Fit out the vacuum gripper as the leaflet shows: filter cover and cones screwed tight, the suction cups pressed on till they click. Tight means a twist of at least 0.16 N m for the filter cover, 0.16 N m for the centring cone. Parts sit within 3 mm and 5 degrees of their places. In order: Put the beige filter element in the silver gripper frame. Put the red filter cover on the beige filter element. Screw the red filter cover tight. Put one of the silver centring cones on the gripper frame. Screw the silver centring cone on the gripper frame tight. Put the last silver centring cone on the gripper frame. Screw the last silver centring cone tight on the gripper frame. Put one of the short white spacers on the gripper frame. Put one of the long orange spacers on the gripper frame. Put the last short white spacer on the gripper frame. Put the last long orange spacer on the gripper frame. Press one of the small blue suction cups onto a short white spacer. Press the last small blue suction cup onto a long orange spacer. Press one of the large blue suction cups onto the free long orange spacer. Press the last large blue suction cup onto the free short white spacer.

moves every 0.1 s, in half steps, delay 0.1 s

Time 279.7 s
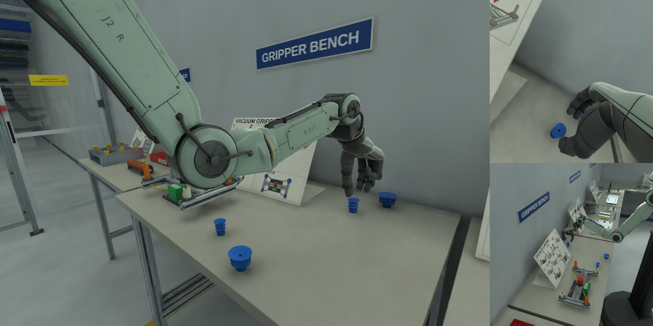C515 R578571410495600498583505556050t519522648i530590650m508591650r487548580e479521347

hold
hold
hold
R494524502
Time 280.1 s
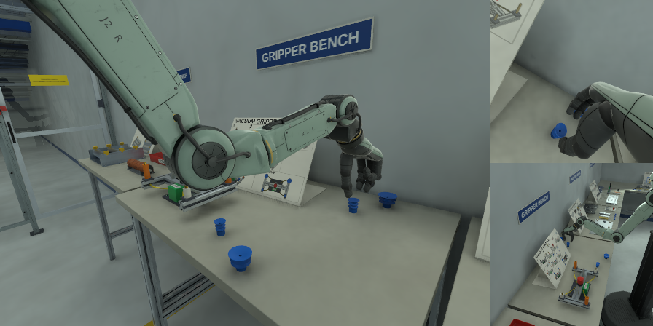C515 R577571411496600498583505556050t519522648i530590650m508591650r487548580e479522347

R490548503
R492552501
R496542502
R498524502
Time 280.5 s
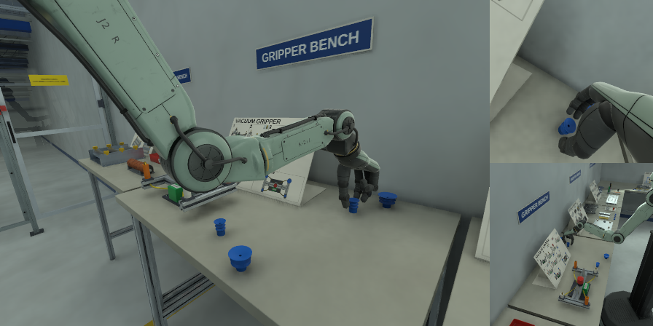C515 R576581411495600498583505556050t519522648i530590650m508591650r487548580e477522347

R500508500
hold
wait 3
Rt500503500i500497500m500497500
Rt500507500i500494500m500493500
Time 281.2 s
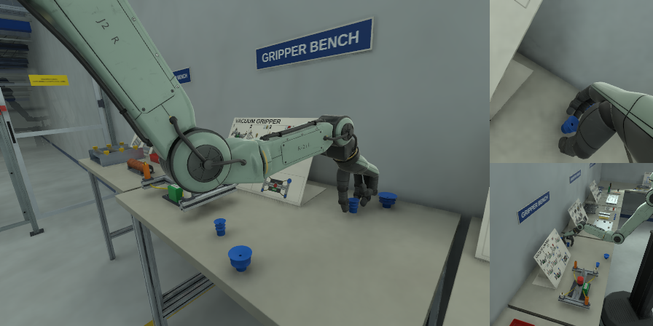C515 R576582411496600498583504556050t519522648i530590650m508591650r487548580e477522347

Rt500510500i500491500m500491500
Rt500511500i500489500m500490500
Rt500510500i500489500m500489500
Rt500508500i500495500m500495500
